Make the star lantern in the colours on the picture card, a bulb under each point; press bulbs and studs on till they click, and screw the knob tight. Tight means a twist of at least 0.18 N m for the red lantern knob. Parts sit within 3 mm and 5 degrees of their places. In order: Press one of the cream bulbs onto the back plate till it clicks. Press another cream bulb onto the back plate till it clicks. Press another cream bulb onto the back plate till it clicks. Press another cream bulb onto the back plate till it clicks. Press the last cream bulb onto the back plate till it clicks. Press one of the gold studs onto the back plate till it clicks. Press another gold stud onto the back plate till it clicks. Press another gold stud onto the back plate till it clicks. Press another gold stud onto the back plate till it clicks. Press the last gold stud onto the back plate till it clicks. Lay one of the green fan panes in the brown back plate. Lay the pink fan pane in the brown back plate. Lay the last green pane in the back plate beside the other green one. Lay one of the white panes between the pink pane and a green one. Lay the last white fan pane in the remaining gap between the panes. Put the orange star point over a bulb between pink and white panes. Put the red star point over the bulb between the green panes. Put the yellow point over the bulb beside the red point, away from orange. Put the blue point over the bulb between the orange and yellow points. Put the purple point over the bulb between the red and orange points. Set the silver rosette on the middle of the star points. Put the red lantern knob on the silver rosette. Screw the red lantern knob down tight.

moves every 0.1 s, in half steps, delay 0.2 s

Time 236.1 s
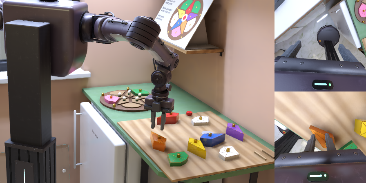C519 R529672642500600500593500464028e505561585 L384589750500600500596500473110e322516707

R542500405501514498500e504434529
R541500406501516498500e513446533
R536508415500514500500e526466533
R531516428498510499500e530484528
R519522456499506497500e530498522
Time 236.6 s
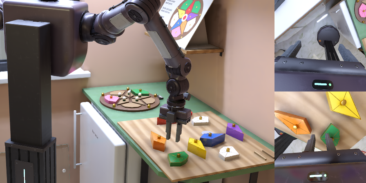C519 R543672616500600500587500450028e505542592 L385589750500600500596500473110e322516707

R506522483e525506513
R500512496e512506507
hold
hold
R496498499
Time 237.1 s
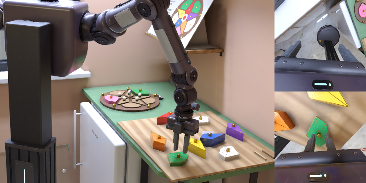C519 R548677606500600500584500446028e512541597 L385589750500600500596500473110e322516707

hold
hold
R498500499
R496500500
hold
